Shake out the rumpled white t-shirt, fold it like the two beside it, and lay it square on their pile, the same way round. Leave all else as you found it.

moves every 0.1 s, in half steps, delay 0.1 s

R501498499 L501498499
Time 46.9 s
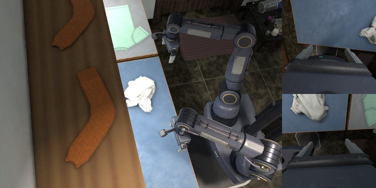C564 R557813462500600500474500597110e633750444 L561808344500600500474500596110e633752313

R496498496 L493500504
R484500490 L479500513500500503500
R468500484 L458502522
R452500480 L441500528499500504500
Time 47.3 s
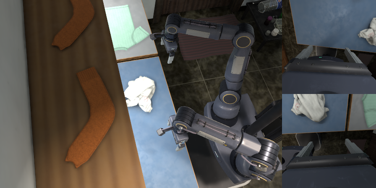C564 R554813461500600500474500597110e631750444 L557808346499600500474500596110e631753315

R446502480 L435502531499500504500
R446502480 L432502534500500506500
R446502477 L431502535500500506500
R445502476 L429500537499500504500
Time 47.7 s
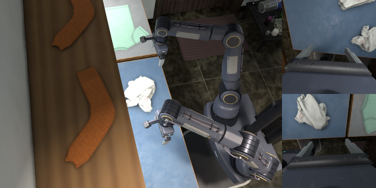C564 R542814456500600500474500597110e621753446 L542809353496600499474500596110e617761324

R451500479 L438498531499500504500
R462500484 L453500524499500504500
R470500487 L470498515
R473500487 L487500507500500503500e470552527
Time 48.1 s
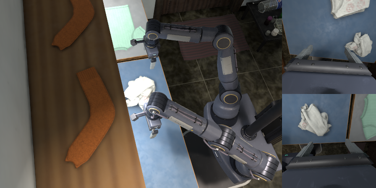C564 R531814452500600500474500597110e610756446 L529808360494600498474500597110e602778336

R483500491 Le499504501
hold
hold
hold
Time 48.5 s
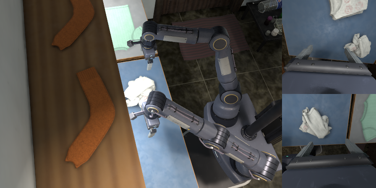C564 R528814451500600500474500597110e606758445 L528809360493600498474500597110e599784339

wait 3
R506496497
hold
hold
R501498499
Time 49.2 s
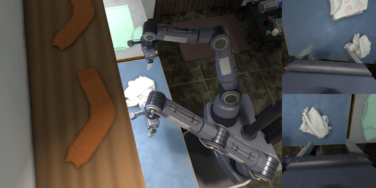C564 R529814451500600500474500597110e607758445 L528809360493600498474500597110e599784339

hold
hold
Le503488494
Le509476489
Le511468489
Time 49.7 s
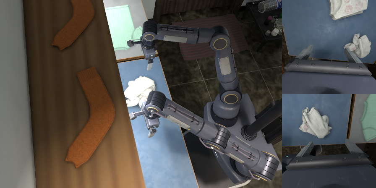C564 R528814451500600500474500597110e607758445 L528809360493600498474500597110e599783339

R503500497e500486503 L503500497e511464489
Re499482504 Le511462489
Re499478501 Le509462489
R503500500e499476501 Le509460489
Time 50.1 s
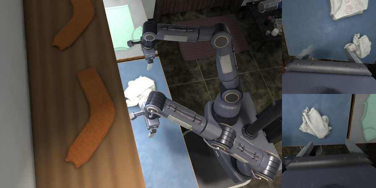C564 R528814451500600500474500597110e607754446 L528809360493600498474500596110e602775336

Re497472503 Le507458490
Re497470503 L503500500e507456490
Re494466503 Le504454490
Re494464503 Le503456492
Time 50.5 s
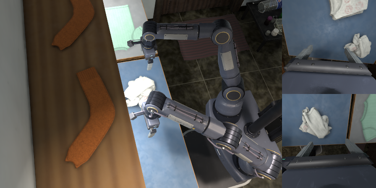C564 R528814451500600500474500597110e606748446 L528809360493600498474500597110e604765334

Re494464503 L503498497e501454493
Re493464504 Le501456493
Re492466503 Le499460496
Re492466503 Le497462497
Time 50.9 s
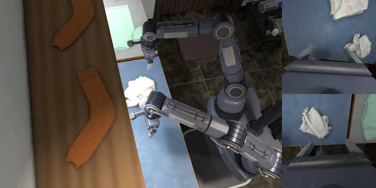C564 R528814451500600500474500597110e605740447 L528809360493600498474500597110e605755332

Re490466504 Le497462497
Re489466503 Le496462499
Re489466503 Le496464499
Re487468504 Le494466497
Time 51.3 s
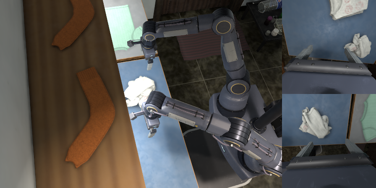C564 R528814451500600500474500597110e603732448 L528809360493600498474500596110e604746331

Re487468504 Le493466499
Re486468503 Le492468500
Re486468503 Le492468500
Re484470504 Le493468501
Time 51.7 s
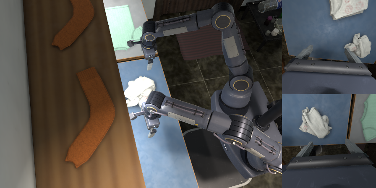C564 R528814451500600500474500597110e601725448 L528809360493600498474500597110e603738331

Re487474504 Le493474501
R503496497e489480503 L503496500e493480501
Re490484501 Le493484501
Re492486503 Le496486501
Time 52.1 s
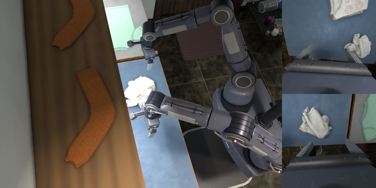C564 R528814451500600500474500597110e598719449 L528809360493600498474500597110e602731331

R503496500e493490501 Le496490501
Re494492500
L503496497
hold
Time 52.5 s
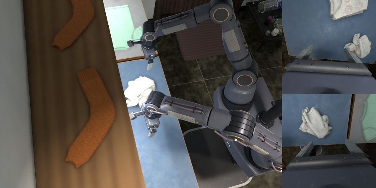C564 R528814451500600500474500597110e597716449 L528809360493600498474500597110e601729331

hold
hold
B501498500
B504490500
B509476500
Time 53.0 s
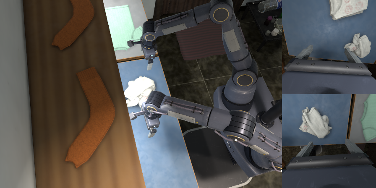C564 R528814451500600500474500597110e596716450 L528809360493600498474500597110e601728331

B514462501
B517453501
B519449500
B518452500
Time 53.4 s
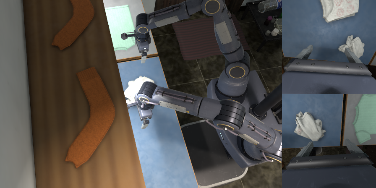C564 R519814464500600500474500596110e587716462 L518809373493600498474500596110e592729344

B516457501
L504498496 B511469501
B506483500
hold
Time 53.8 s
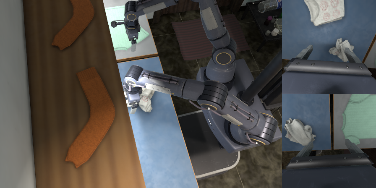C564 R507815480500600500474501596110e576716478 L507809389493600498473500596110e581728360

hold
hold
hold
hold
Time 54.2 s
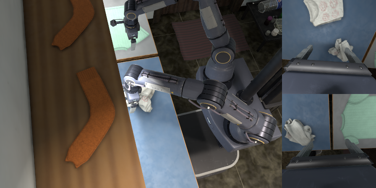C564 R507814480500600500474500596110e575716479 L507809389493600498473500596110e580728360

hold
hold
L507506501500506500460
L513514507500514500460
